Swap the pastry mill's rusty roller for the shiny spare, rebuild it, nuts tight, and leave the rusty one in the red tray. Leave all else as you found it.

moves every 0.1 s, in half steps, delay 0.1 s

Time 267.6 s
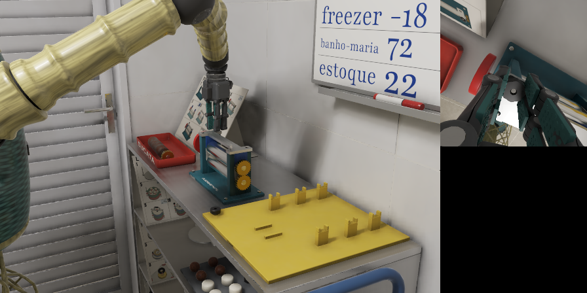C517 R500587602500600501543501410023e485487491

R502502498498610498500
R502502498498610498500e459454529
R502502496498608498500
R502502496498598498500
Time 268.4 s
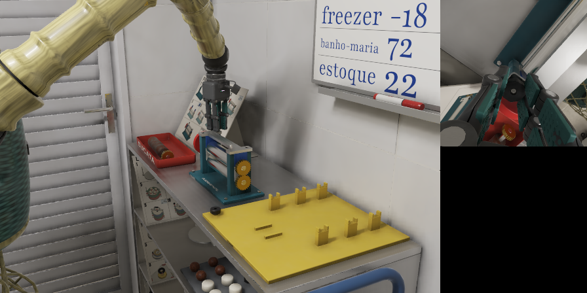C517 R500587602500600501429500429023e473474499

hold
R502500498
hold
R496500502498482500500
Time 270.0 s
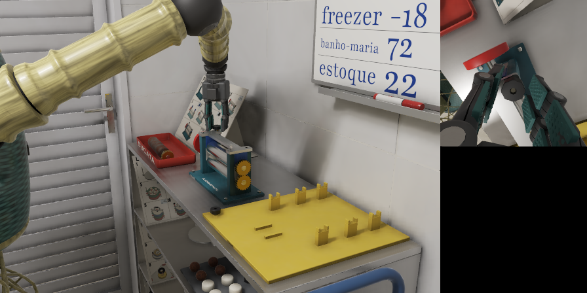C517 R500587601501600500599499489037e491497487

R500500500500396502500
R500500500500396500500
R498500502500394500500
R498502502500396500500
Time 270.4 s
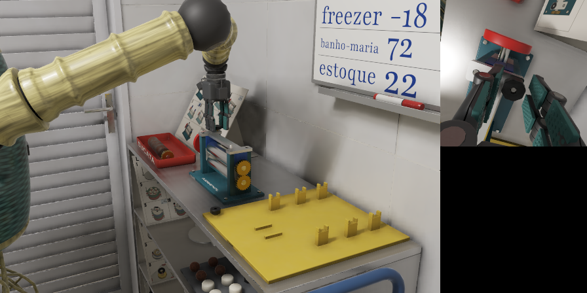C517 R500587601500600500577500564037e495504485

R498500500500396500500
R500500500498396502500
R500500500498396500500
R498502502500394500500
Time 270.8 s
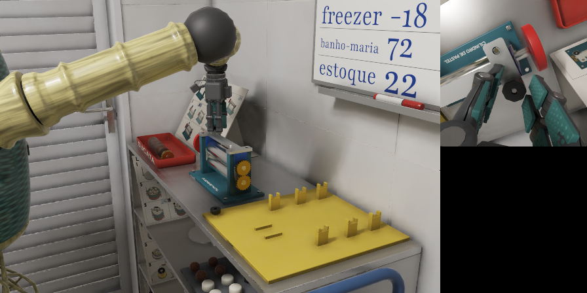C517 R501588601500600500509500600037e497510484

R498500500500398500500
R500500500500398500500
R498500500500414502500
R500500500500440500477
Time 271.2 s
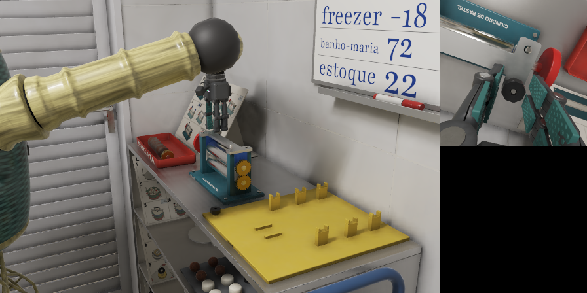C517 R500588601500600500440500580037e499515483

R500498500500466500500
R498500500500484500500
hold
hold
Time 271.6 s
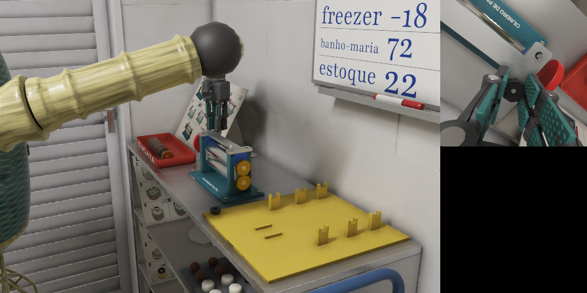C517 R500588601500600500428500569023e499516482

R498500500498544500500
R498500500500588500500
R498500500500604500500
R500500500500604500500
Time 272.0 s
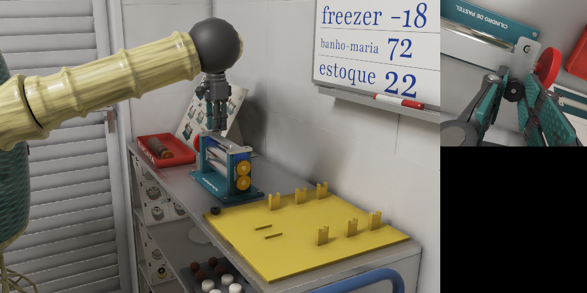C517 R500588601500600500472500596023e498513483

R500500500500604500500
R500500500500604500500
R500500500500606500500
R500500500500606500500
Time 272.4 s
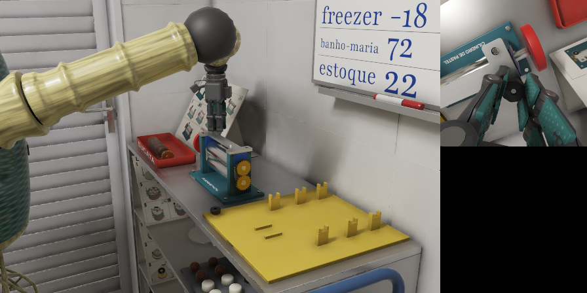C517 R500588601500600500548500588023e496508484

R500500500500604500500
R500500500500604498500
R500500500500604498500
R500500500500604498500
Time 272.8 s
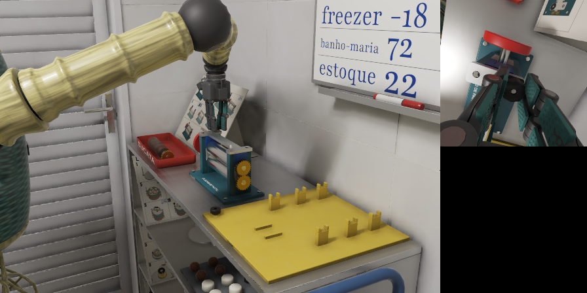C517 R500588601500600500593500537023e494503485

R500500498500606498500
R500500498500604498500e478458514
R500500498498604498500
R500502498498608498500
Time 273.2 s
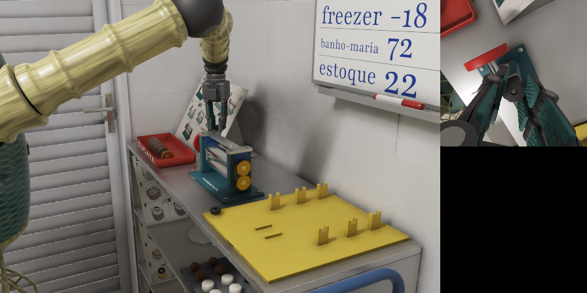C517 R500588602500600500587500451023e489494488

R500502498498610498500
R502502498498608498500
R502502498498610498500
R502502498498610498500
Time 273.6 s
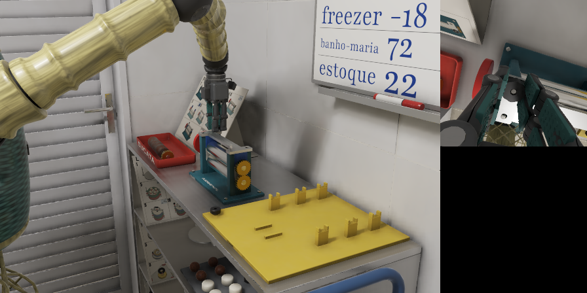C517 R500588602500600500533501405023e485488490

R502502498498608498500e462456527
R502502498498610498500
R502502496498600498500
R502502496498576498500
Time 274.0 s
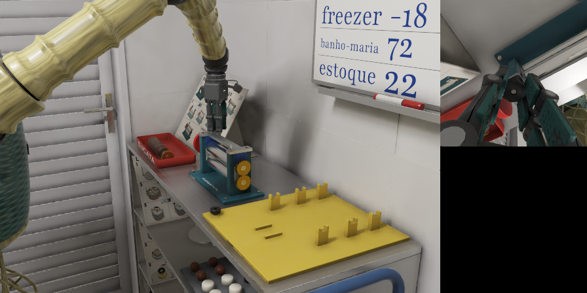C517 R500588602499600501445500416023e476477497

R502500496498548498500
R502500496498524498500
hold
hold
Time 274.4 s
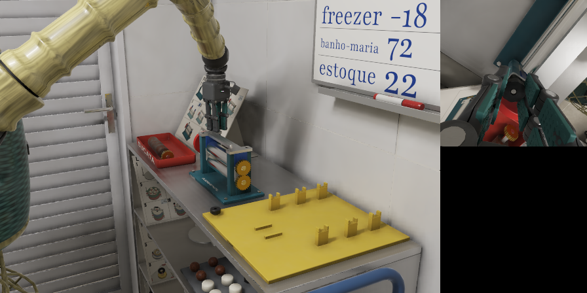C517 R500588602500600501428500431023e473475498

R502500496498498500521
hold
R502500498
hold
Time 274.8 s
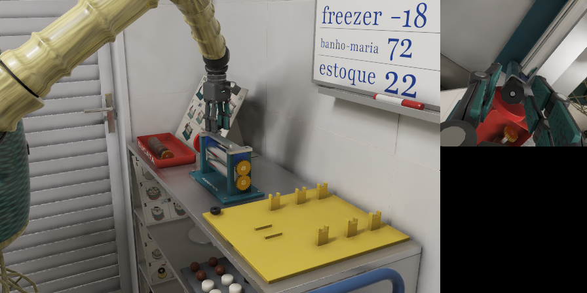C517 R501588601499600500428500431044e473475498

R498500502500496498500
R498500500500462500500
R498500500500420500500
R502500500500396500500e534534475
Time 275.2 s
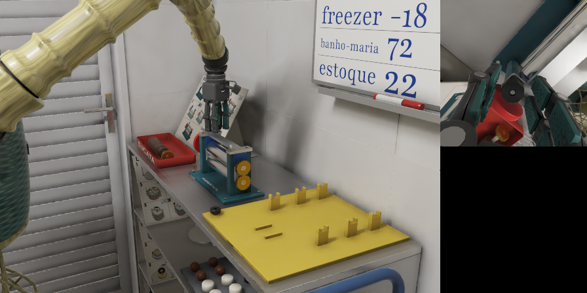C517 R500588601500600500452500412044e477478496

R500500500500390502500
R498500502500390502500
R498500502500394500500
R500486500500428500500
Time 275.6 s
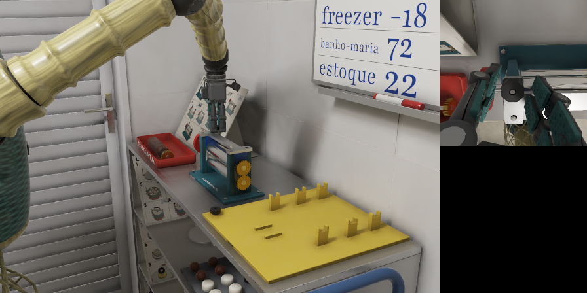C517 R500588601500600500531500405044e484487491

R500468500500472500500
R498452494
R496446486500498500500
R499458472500490500500
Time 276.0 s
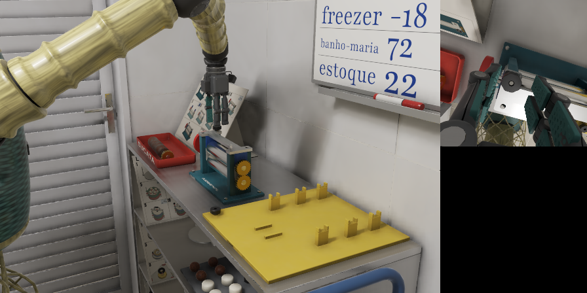C517 R500579600500600500544500410044e484484487

R499478458500480500500
R499494438500472500500
R497500420498466500500
R496504410498464502500
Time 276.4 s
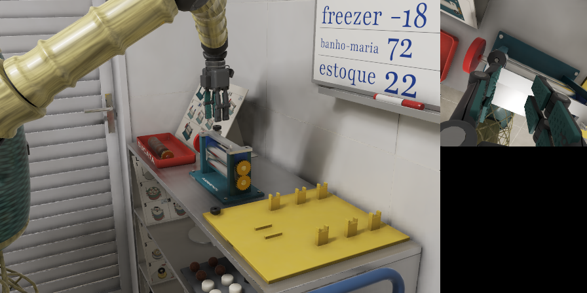C517 R500576587501600500561500421044e487482474

R498504410500464502500
R498504410500464502500
R498504412498462500500
R496506412498462500500
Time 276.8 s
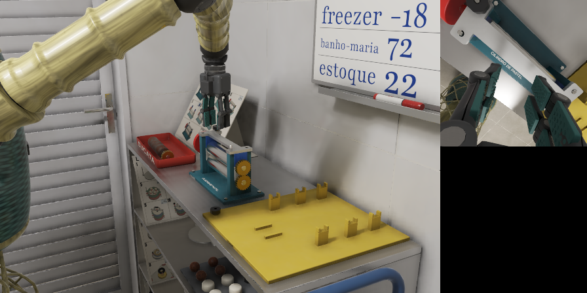C517 R500577567501600501581500441044e490483453

R496506412498464502500
R498510412498464502500
R498514416498464500500
R497518430498468500500
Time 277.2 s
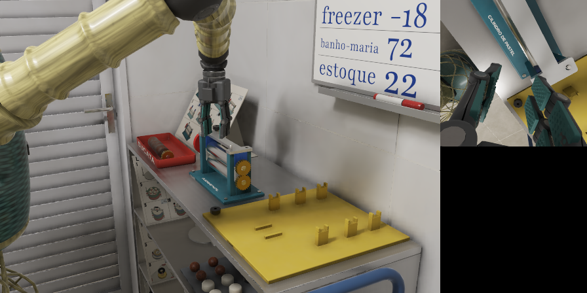C517 R499580548501600500594500465044e491487434

R497522442498474502500
R497536440498476502500
R499550430500474500500
R499562424500470500500
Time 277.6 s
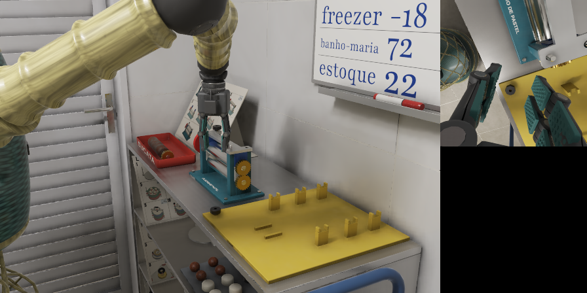C517 R499588534500600500599500485044e491493420

R497572424500470500500
R497580436498474500500
R497586448498478500500
R497572466500486500500
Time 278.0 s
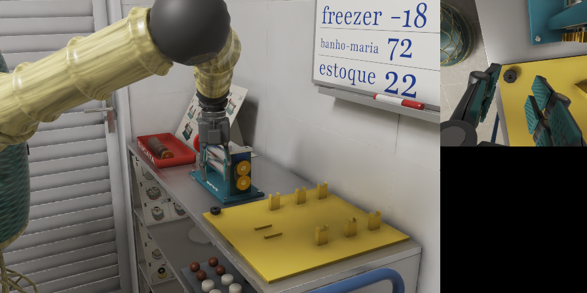C517 R499605519500600500600500505044e492503409

R498552486500494500500
R498528498
hold
hold
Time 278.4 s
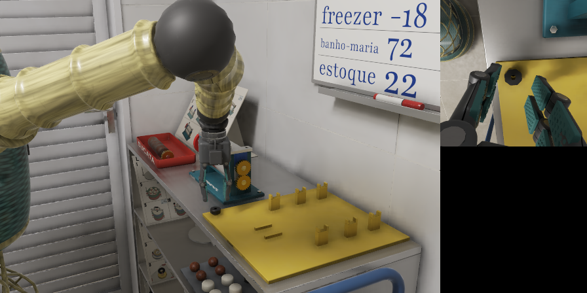C517 R498612518500600500600500508044e493506408

hold
R500514500
R500528502
R500542502
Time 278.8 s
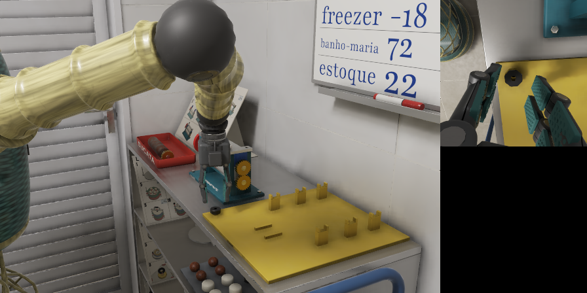C517 R498614517500600500600500508044e493506409

R500550500
R498540500
R498524500
R498510500
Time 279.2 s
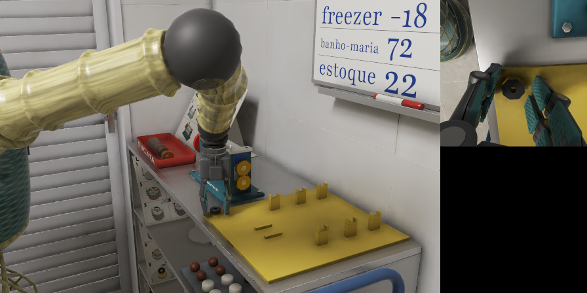C517 R498624517500600500600500508044e496510412

hold
hold
R500498502500500500470
R500500502
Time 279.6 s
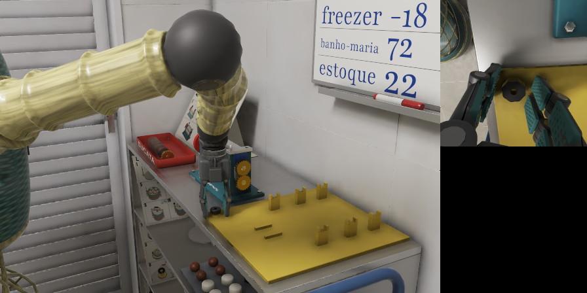C517 R498624517500600500600500508044e496510412

hold
hold
hold
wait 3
R500486500
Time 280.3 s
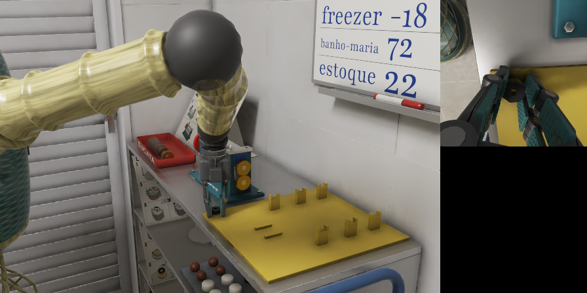C517 R498624518500600500600500508023e496510412

R500472500
R498466500
R498468502
R500482502
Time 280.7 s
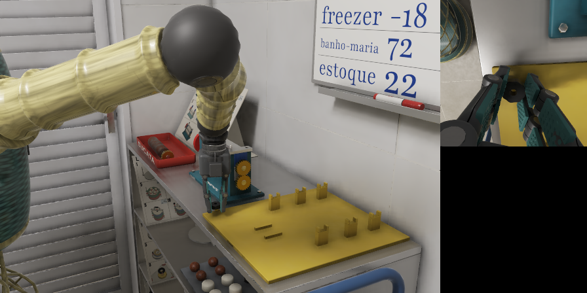C517 R498619517500600500600500508023e494508410

hold
R500498500
R500498500
hold
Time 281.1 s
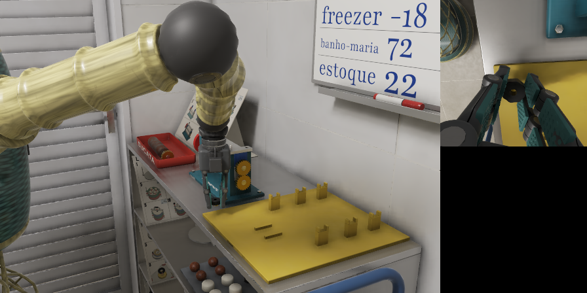C517 R498617517500600500600500508023e494507410

hold
R500482502
R500458502e492490486
R498428500
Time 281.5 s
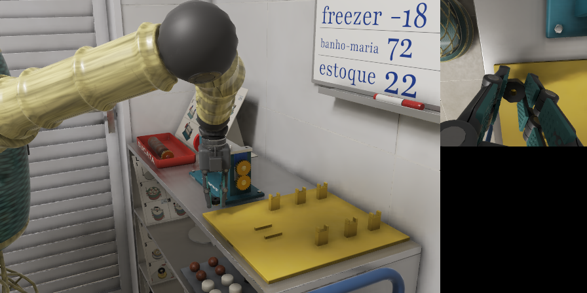C517 R499616518500600500600500508023e494507410

R498406500
R498394502
R500390502
R500394502
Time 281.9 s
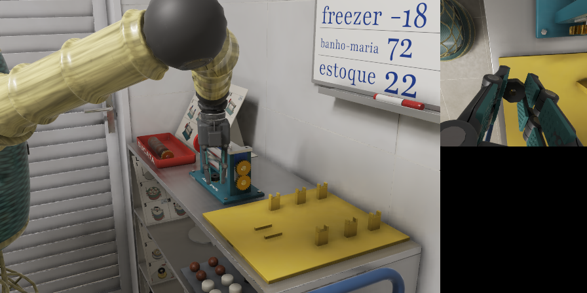C517 R498594518501600501600499508023e488498403

R502406504
R502434510498498502500
R504464514498492502500
R506484516500480500500
